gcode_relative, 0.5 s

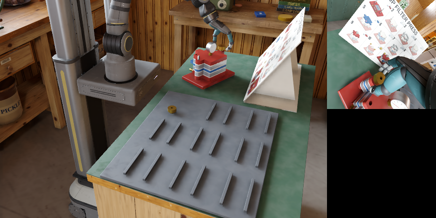R 460 176 125, 0 0 -100, 98 -18 0, 45, tips 13 10 105, 17 68 105, 3 68 105. Base. Camera 728 -1112 657, -32 77 -55, 92 38 -1

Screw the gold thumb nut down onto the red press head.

G91 G1 X-1.8 Y-2.0 Z-0.6 A-0.3 B0.3 C36.5 S45.7
